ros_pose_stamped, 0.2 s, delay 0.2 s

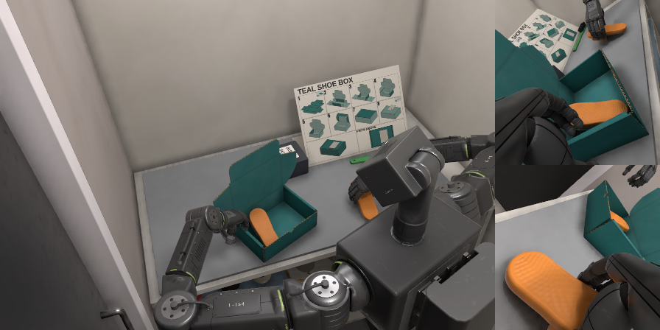R 413 -282 49, 21 -3 -98, 27 96 3, 51, tips 12 8 104, 18 72 106, 3 72 105, -11 72 102, -23 73 91. L 480 175 149, 3 -8 -100, -31 95 -9, 39, tips 12 -13 104, 17 -66 105, 3 -65 105, -10 -66 102, -23 -68 92. Base. Camera -301 579 1203, 64 -38 -67, -57 -81 -9
right_pose: {position: {x: 0.4131, y: -0.2824, z: 0.0489}, orientation: {x: 0.138, y: 0.985, z: -0.002, w: 0.105}}
right_gripper: {position: 0.0510}
right_thumb: {thumb_x: 0.0123, thumb_y: 0.0083, thumb_z: 0.1044}
right_index: {index_x: 0.0180, index_y: 0.0719, index_z: 0.1056}
right_middle: {middle_x: 0.0034, middle_y: 0.0720, middle_z: 0.1050}
right_ring: {ring_x: -0.0107, ring_y: 0.0722, ring_z: 0.1023}
right_little: {little_x: -0.0233, little_y: 0.0733, little_z: 0.0914}
left_pose: {position: {x: 0.4800, y: 0.1753, z: 0.1486}, orientation: {x: -0.158, y: 0.986, z: -0.044, w: 0.009}}
left_gripper: {position: 0.0394}
left_thumb: {thumb_x: 0.0122, thumb_y: -0.0134, thumb_z: 0.1043}
left_index: {index_x: 0.0172, index_y: -0.0655, index_z: 0.1049}
left_middle: {middle_x: 0.0030, middle_y: -0.0653, middle_z: 0.1048}
left_ring: {ring_x: -0.0103, ring_y: -0.0655, ring_z: 0.1018}
left_little: {little_x: -0.0233, little_y: -0.0675, little_z: 0.0919}
base: {forward: 0.0000, left: 0.0000, turn_left: 0.000}

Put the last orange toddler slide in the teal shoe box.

right_pose: {position: {x: 0.4141, y: -0.2806, z: 0.0732}, orientation: {x: 0.138, y: 0.985, z: -0.002, w: 0.105}}
right_gripper: {position: 0.0361}
right_thumb: {thumb_x: 0.0121, thumb_y: 0.0254, thumb_z: 0.1024}
right_index: {index_x: 0.0180, index_y: 0.0630, index_z: 0.1055}
right_middle: {middle_x: 0.0034, middle_y: 0.0688, middle_z: 0.1053}
right_ring: {ring_x: -0.0107, ring_y: 0.0705, ring_z: 0.1022}
right_little: {little_x: -0.0227, little_y: 0.0710, little_z: 0.0917}
left_pose: {position: {x: 0.4798, y: 0.1754, z: 0.1487}, orientation: {x: -0.158, y: 0.986, z: -0.045, w: 0.009}}
left_gripper: {position: 0.0391}
left_thumb: {thumb_x: 0.0123, thumb_y: -0.0135, thumb_z: 0.1044}
left_index: {index_x: 0.0171, index_y: -0.0654, index_z: 0.1048}
left_ring: {ring_x: -0.0103, ring_y: -0.0659, ring_z: 0.1015}
left_little: {little_x: -0.0232, little_y: -0.0668, little_z: 0.0917}
